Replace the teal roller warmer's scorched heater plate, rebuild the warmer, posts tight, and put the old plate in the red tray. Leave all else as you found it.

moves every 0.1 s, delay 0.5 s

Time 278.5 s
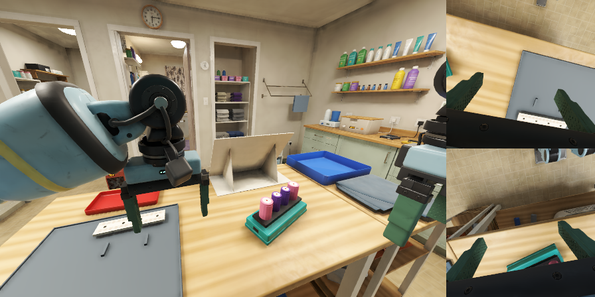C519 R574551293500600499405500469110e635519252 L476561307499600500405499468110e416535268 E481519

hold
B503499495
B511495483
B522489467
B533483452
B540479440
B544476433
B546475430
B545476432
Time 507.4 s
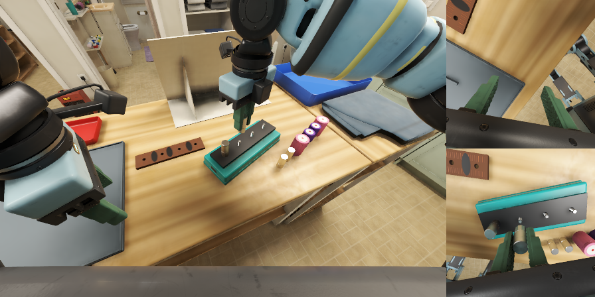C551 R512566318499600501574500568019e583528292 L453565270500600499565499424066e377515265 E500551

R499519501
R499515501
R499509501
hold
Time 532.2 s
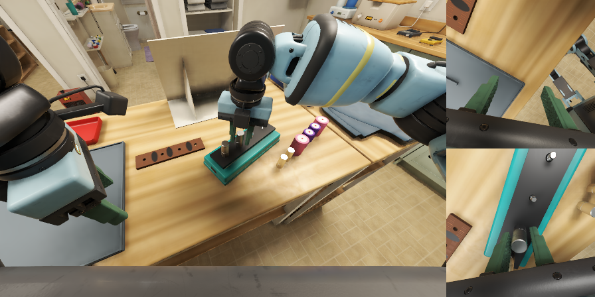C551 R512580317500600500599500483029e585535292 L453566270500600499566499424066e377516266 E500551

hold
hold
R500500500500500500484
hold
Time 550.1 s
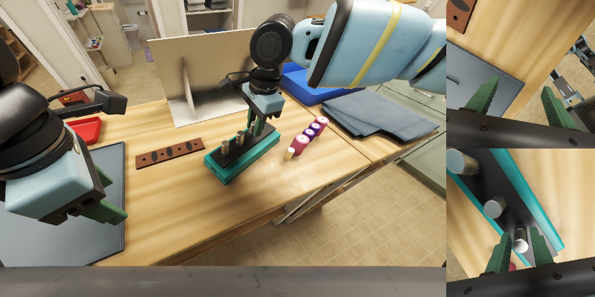C551 R522579326499600500458500591029e590523289 L453565270500600499566499424066e377515265 E500551

R500500500500446500500
R500501500500447500500e499502501
R500501500500447500500
R500499500500446500500
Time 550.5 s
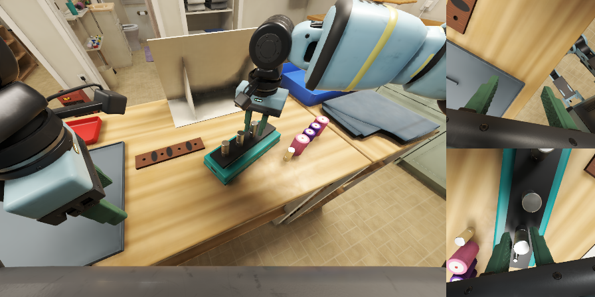C551 R522579326500600500406500534029e590525289 L453565270500600499566499424066e377515265 E500551

R500500500500446499500
R500500501500447500500e499503501
R499500500500447500500
R500500500500447500500
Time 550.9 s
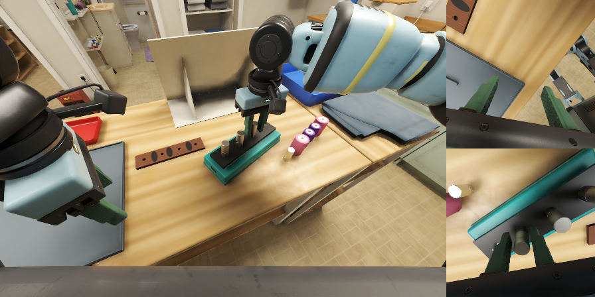C551 R523579325500600499410500457029e590528289 L453565270500600499566499424066e377515265 E500551

R500501500500446500500e500504502
R500500500500446500500
R500500500500447500500
R500500500500447500500e501503500
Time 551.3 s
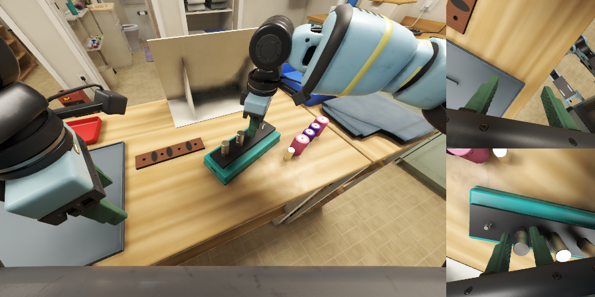C551 R523579326500600500477500403029e590530290 L453565270500600499566499424066e377515265 E500551

R499500500500446500500
R499500500500446500500
R500501500500447500500e501503500
R500501500500447500500
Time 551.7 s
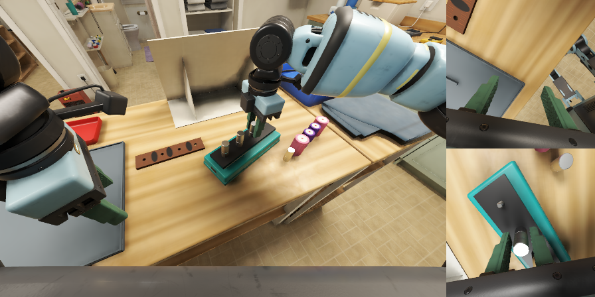C551 R523579326500600500545500411029e590532290 L453565270500600499566499424066e377515265 E500551

R500499499500447500500e500501500
R500499499500448500500
R500499500500464501500
R500501500500485500500
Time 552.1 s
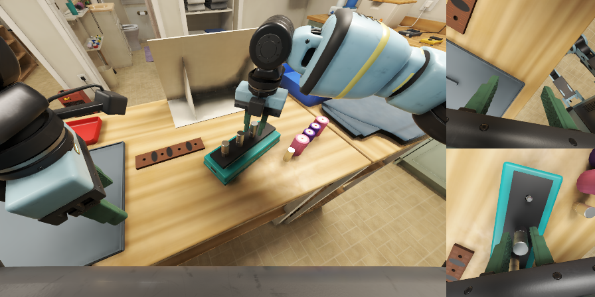C551 R522579327500600500598500478029e590534291 L453565270500600499566499424066e377516265 E500551

hold
R500500500500500500487
hold
hold
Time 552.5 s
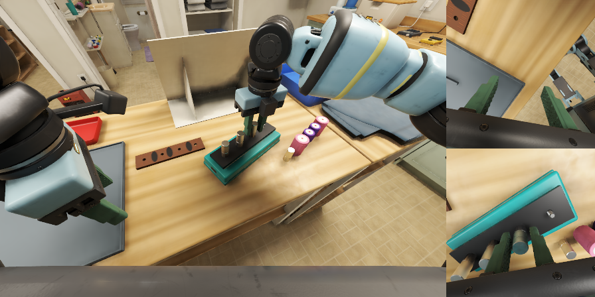C551 R522579327500600500589500545029e590535291 L453565270500600499566499424066e377515266 E500551

R500500500
R500500500500502500500
R500500500500518500496
R500500500500539500500e501495499
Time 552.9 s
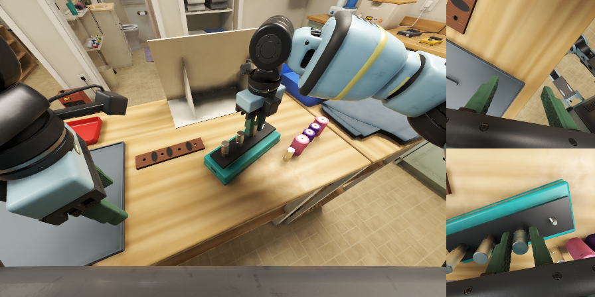C551 R522579327500600500583500556021e590535291 L453565270500600499566499424066e377515266 E500551

R500500500500550500500
R501501500500553500500
R501501500500553500500e502496499
R501501500500554500500
R501501500500554500500
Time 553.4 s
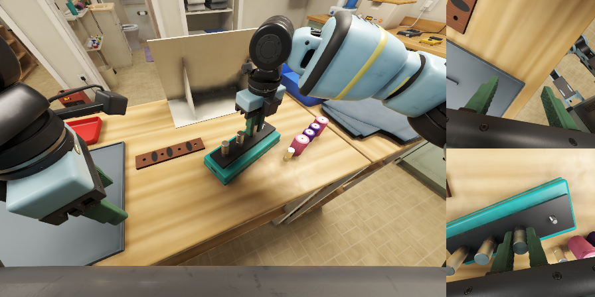C551 R522579327500600500588500547020e590535291 L453565270500600499566499424066e377515265 E500551

R501501500500553500500e500495500
R501501500500553500500
R501501500500554500500
R502501500500554500500
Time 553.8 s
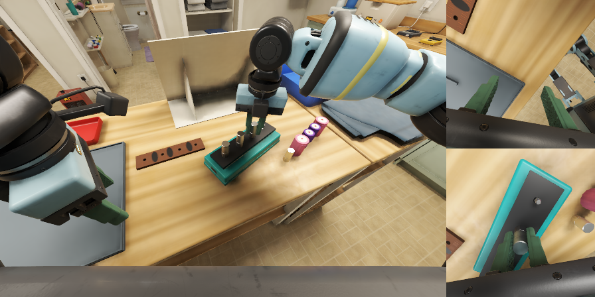C551 R522579326500600500593500464020e590533290 L453565270500600499566499424066e377515265 E500551

R502501500500553500500e500495499
R502501499500553500500
R502501499500554500500
R502501499500554499500e500495499
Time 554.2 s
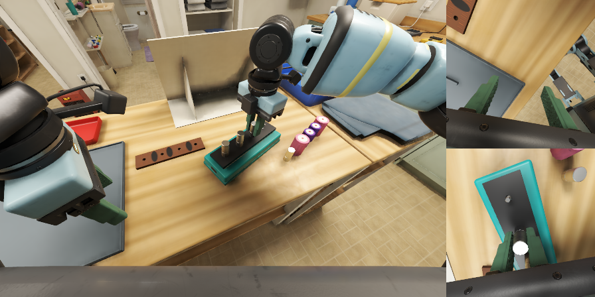C551 R523579326500600500540500408020e590532290 L453565270501600499566499424066e377515265 E500551

R502501499500554499500
R502501499500554500500e500494499
R502501499500553500500
R501501499499553500500e499494499
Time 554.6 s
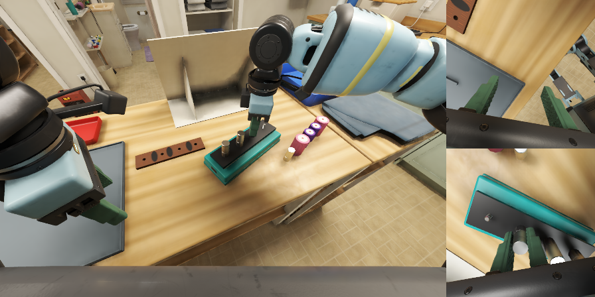C551 R523579326500600500472500404020e590530290 L453565270501600499566499424066e377515265 E500551

R501500499499554500500
R501500499499554500500
R501501499500553500500e500495499
R501501499500553500500
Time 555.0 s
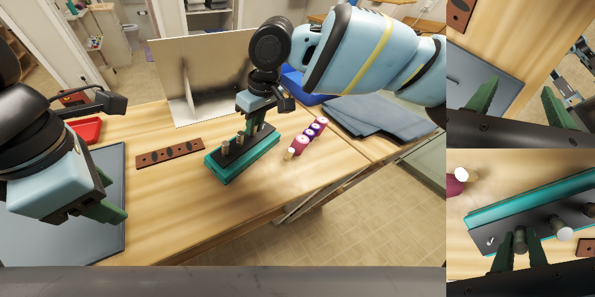C551 R522580326500600500408500462020e590528290 L453566270500600499566499424066e377515265 E500551

R501501499499553500500e500492498
R500501499499554500500
R500501499500552500500
R500501499500536500500
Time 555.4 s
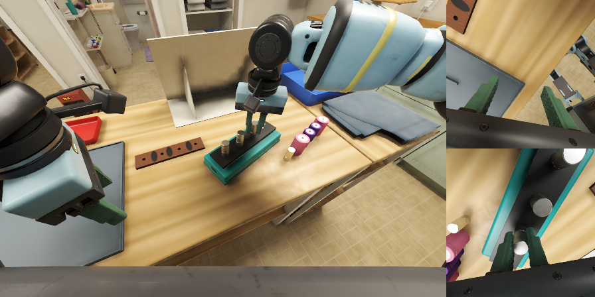C551 R522579325500600500404500529020e590526289 L453565270501600499566499424066e377515265 E500551

hold
R500501499500503500500
hold
hold
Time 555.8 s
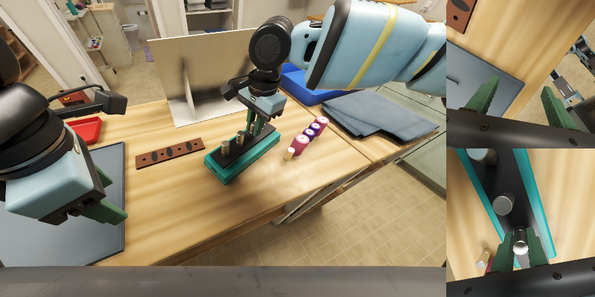C551 R522580326499600500454500589020e590523289 L453565270500600499566499424066e377515266 E500551

R500501499500499500514
R500501499500499500510
R500500500
hold
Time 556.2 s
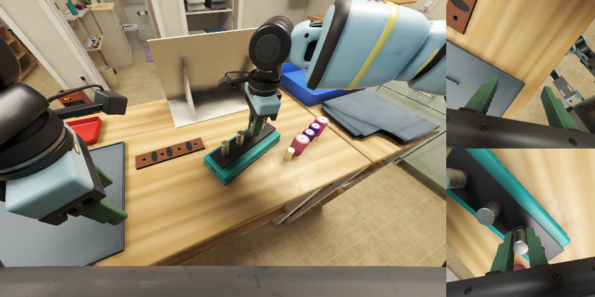C551 R522580326499600500484500599019e590523288 L453565270500600499566499424066e377515265 E500551

R500500500500499500500
R500500500500482500500e500500500
R500500500500461500500
R500500501500450500500
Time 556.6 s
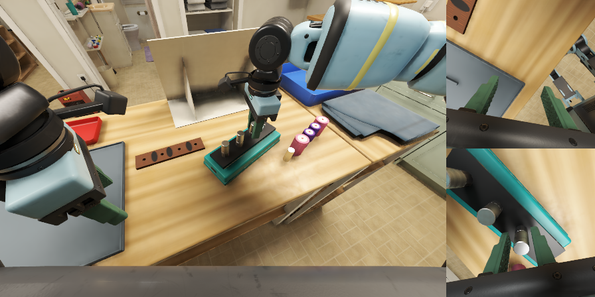C551 R522580326499600500484500599029e590523289 L453565270500600499566499424066e377515265 E500551

R500500500500447500500e500504501
R501500500500446500500
R501499500500446500500
R500500500500447500500e500504501
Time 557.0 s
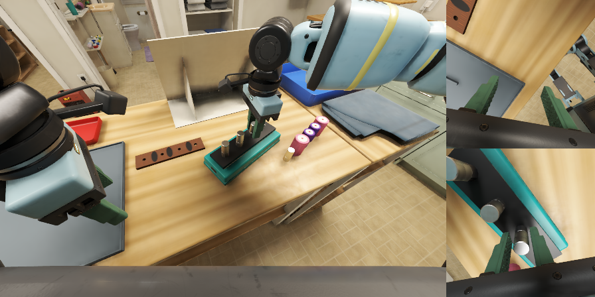C551 R522580326499600500466500594029e590523289 L453565270500600499566499424066e377515265 E500551

R500500500500447499500
R500500500500446499500
R500500501500446500500
R500500501500447500500e500505501
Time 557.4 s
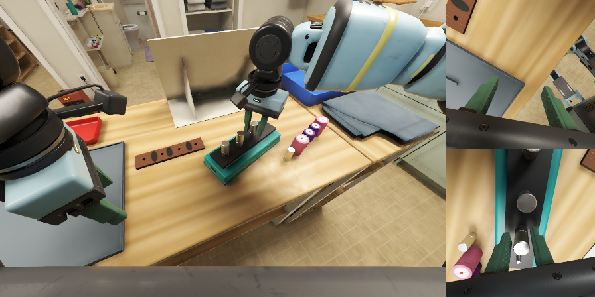C551 R522579325499600499406500534029e590526289 L453565270500600499566499424066e377515265 E500551

R500500500500447500500
R500500500500447500500e501502500
R500500500500447500500
R500500500500446500500
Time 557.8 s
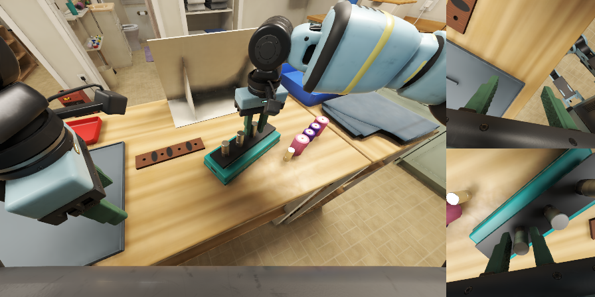C551 R522580325501600499410500456029e590529290 L453565270500600499566499424066e377515265 E500551

R500501500500446500500e499505501
R500500500500447500500
R500499500500447500500
R500500500500446500500e501502500
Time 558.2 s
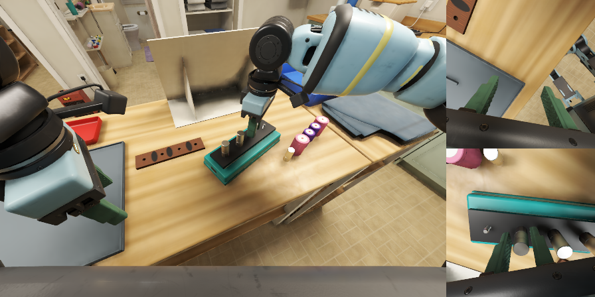C551 R523580326501600500458500409029e590530290 L453565270500600499566499424066e377515265 E500551

R500500500500446500500
R499500500500447500500
R499500500500447500500e501504500
R500501500500446500500
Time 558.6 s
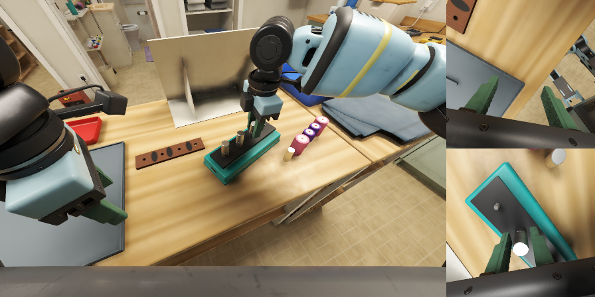C551 R523579326500600500535500406029e590532290 L453565270500600499566499424066e377515265 E500551

R501500500500446500500e500500500
R500500500500447500500
R500500500501448500500
R500501500500464500500
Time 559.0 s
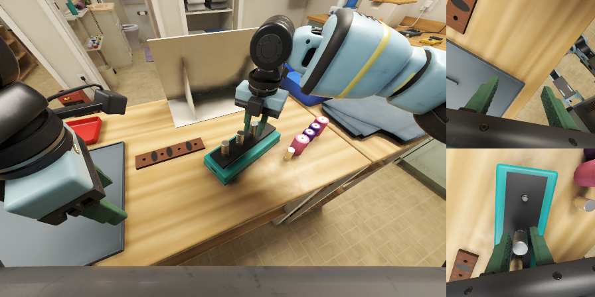C551 R522579326500600500591500459029e590533290 L453565270500600499566499424066e377515265 E500551

R501499500500485500500
R500500500
R500500500500501500487
hold
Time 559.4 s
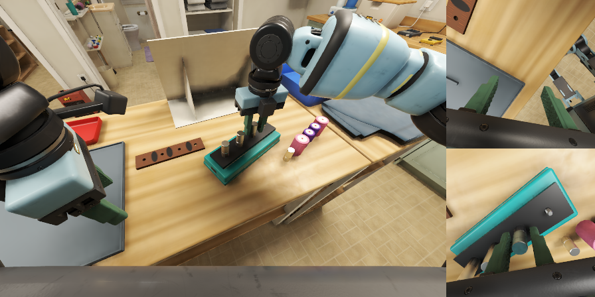C551 R522580327500600500593500536029e590534291 L453565270500600499566499424066e377515265 E500551

R500500500500500500500
hold
R501500500500502500500
R501500500500518500496
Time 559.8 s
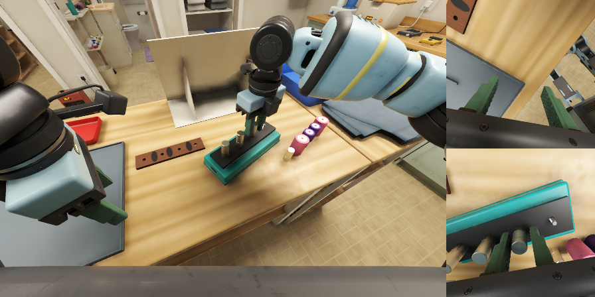C551 R522579327500600501582500557028e590535291 L453565270500600499566499424066e377515266 E500551

R501500500500539500500e502497499
R501500500500551500500
R501500500500554500500e501495499
R501500500500554500500
R501500500500554500500
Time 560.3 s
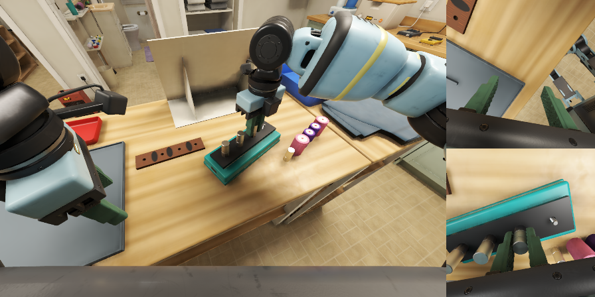C551 R522579327500600501583500556019e590536291 L453565270500600499566499424066e377515265 E500551

R501500500500554500500e501494499
R501500500500554500500
R501500500500554500500
R502500500500554500500e501497500
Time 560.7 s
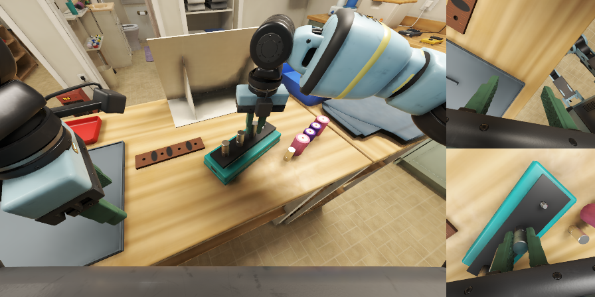C551 R522579326500600501600500493019e590534290 L453565270501600499566499424066e377515265 E500551

R502500500500554500500
R502500500500554500500e500495499
R502500500500554500500
R502500500500555500500e500494499
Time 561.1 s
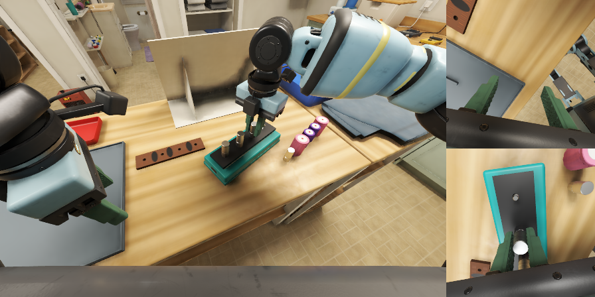C551 R523580326500600500565500424019e590533290 L453566270500600499566499424066e377515266 E500551

R502500500500555500500
R501500500500554500500
R501500499500554500500e500495499
R501501499500554500500
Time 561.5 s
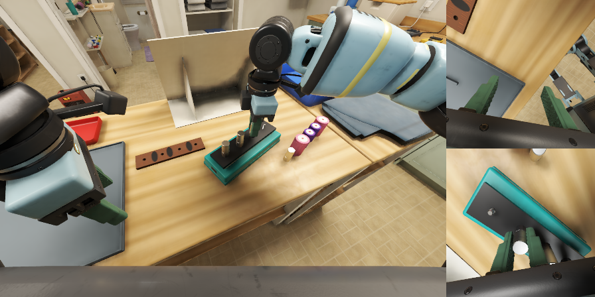C551 R523579326501600500493500400019e590531290 L453565270501600499566499424066e377515265 E500551

R501500499500554500500e499493499
R501500499500554500500
R501500499500554500500
R501501499500554500500e500495499
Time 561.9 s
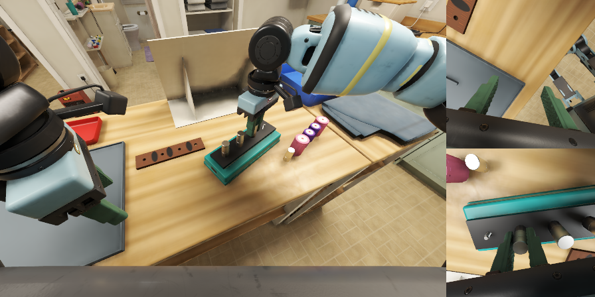C551 R522580326500600500424500436019e590530290 L453565270500600499566499424066e377515265 E500551

R501500499500554500500
R501500499500554500500e500492498
R501500499500555500500
R501500499500553500500
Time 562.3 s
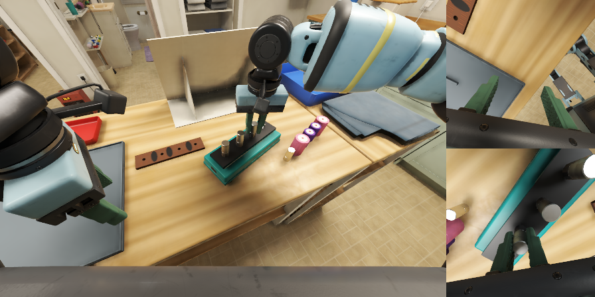C551 R522579325500600500400500509019e590527289 L453565270500600499566499424066e377515265 E500551

R501500499500536500500e498493499
R500500499500515500500
hold
hold
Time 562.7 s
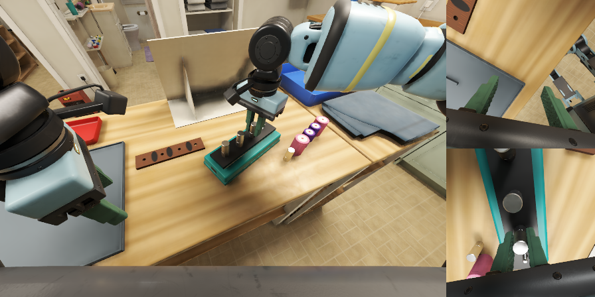C551 R522580326499600500436500577019e590525289 L453565270500600499566499424066e377515265 E500551

R501500499500500500515
R501500499500500500510
R500500500
hold
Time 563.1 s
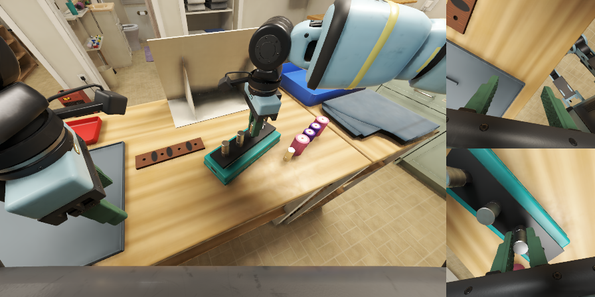C551 R522580326499600500484500599019e590522288 L453565270500600499565499424066e377515265 E500551

R499500500500499500500
R500500500500482500500
R500500500500461500500
R500500500499450500500
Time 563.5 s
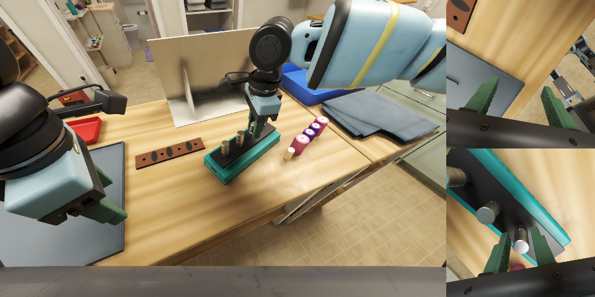C551 R522580326499600500484500599029e590522288 L453565270500600499566499424066e377515265 E500551

R500500500499447500500e501506501
R500500500500446500500
R500500500501447500500e500504501
R500501500500447500500
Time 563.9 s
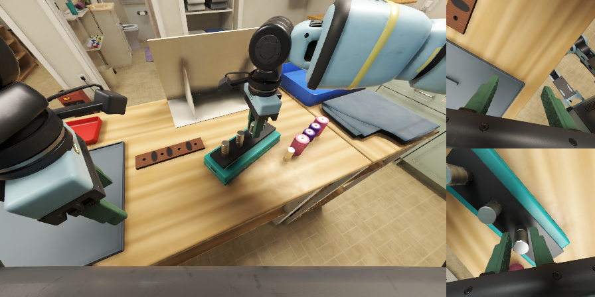C551 R522580326499600500466500594029e590524289 L453565270500600499566499424066e377515265 E500551

R500500500500446500500
R500500500500446500500e500504501
R500501500500447500500
R500500500500447500500
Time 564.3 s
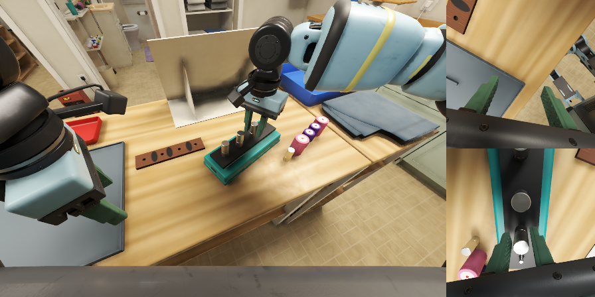C551 R522580326500600499414500552029e590526289 L453565270500600499566499424066e377515265 E500551

R500500500500446500500e499503501
R500500500500446500500
R500500500500447500500
R500500500500447500500e499503501
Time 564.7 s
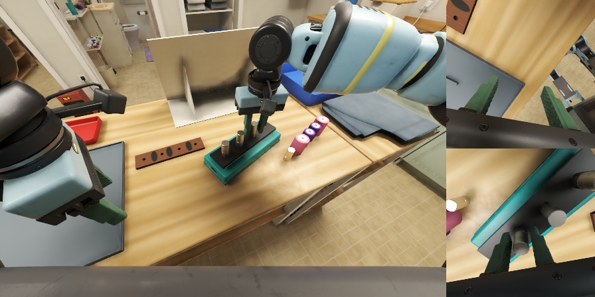C551 R522580325500600499406500466029e590529290 L453565270500600499566499424066e377515265 E500551

R500500501500447500500
R500500501501447500500
R500501500500446500500e501503500
R500500500500446500500
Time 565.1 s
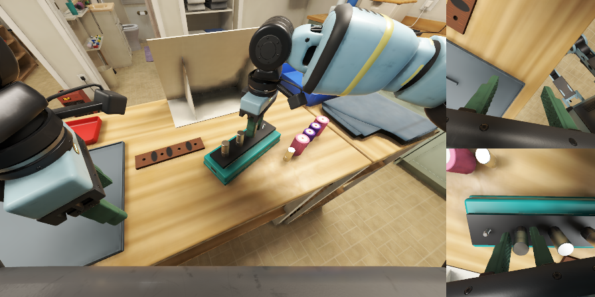C551 R523579325500600500450500413029e590530290 L453565270500600499566499424066e377515265 E500551

R500500499500447500500
R500501499500447500500
R500500500500446500500e501503500
R500500500501446500500
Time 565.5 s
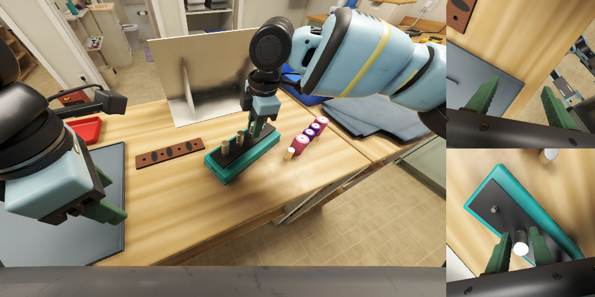C551 R523580326500600500526500403029e590532290 L453565270500600499566499424066e377515265 E500551

R500499500501447500500e500500500
R500499500500447500500
R500500500500448500500
R500501500500464500500
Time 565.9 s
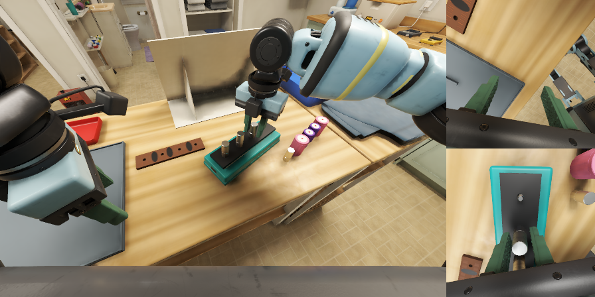C551 R523580326500600500591500459029e590534290 L453566270500600499565499424066e377516266 E500551

R500500500500485500500
R500500500
R500500500500500500484
hold
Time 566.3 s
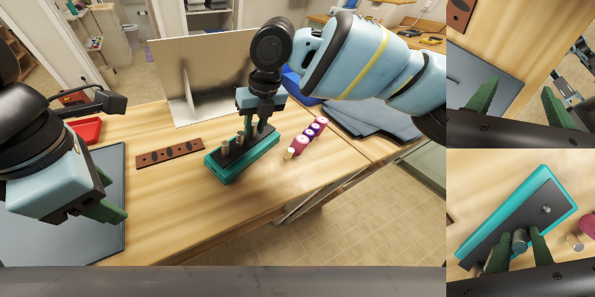C551 R522580327500600501596500527029e590535291 L453565271500600499566499424066e377515266 E500551

hold
hold
R500500500500502500500
R500500500500518500500e501495499
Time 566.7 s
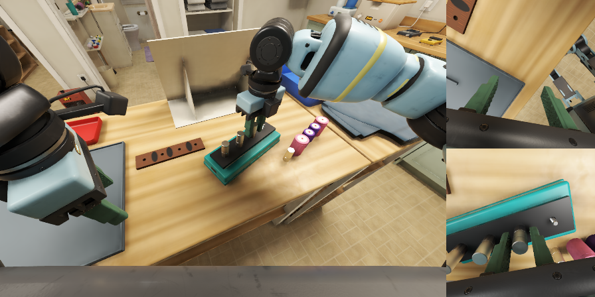C551 R522580326499600501582500557029e590536291 L453566270500600499566499424066e377516266 E500551

R500500501500539500490
R501500501500551500500
R501500501500553500500e500498500
R501500501500553500500
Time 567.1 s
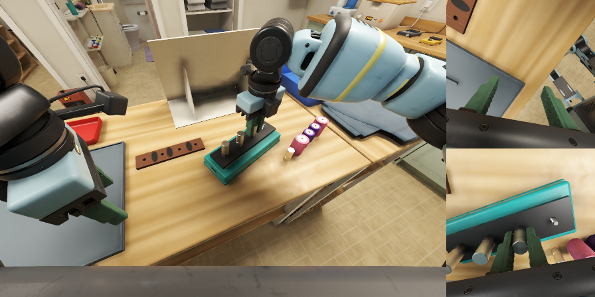C551 R522580326499600501583500556019e590536291 L453566270500600499566499424066e377516266 E500551

R501500501500554500500e501494499
R501500501500554500500
R501500501500554500500
R502500501500554500500e502495499
